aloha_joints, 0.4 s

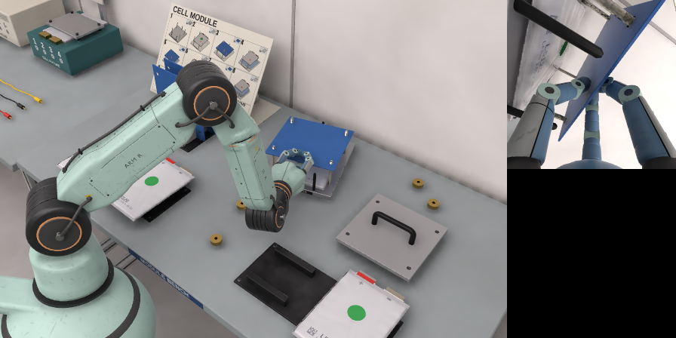R joints 62 49 116 -48 -84 14, 398 -443 92, 97 -24 -7, 7 -3 100, 0, tips 0 -9 146, 5 4 146, -5 4 146. Torso joints 255. Base. Camera -670 -507 991, 74 13 -66, 16 -99 -2
[1.079, 0.855, 2.026, -0.833, -1.473, 0.240, 0.00, 0.000, -0.009, 0.146, 0.005, 0.004, 0.146, -0.005, 0.004, 0.146, 0.255, 0.000, 0.000, 0.000]

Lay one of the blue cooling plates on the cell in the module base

[1.080, 0.815, 2.042, -0.857, -1.374, 0.260, 0.19, 0.000, 0.015, 0.131, -0.023, -0.013, 0.122, 0.021, -0.013, 0.122, 0.255, 0.000, 0.000, 0.000]
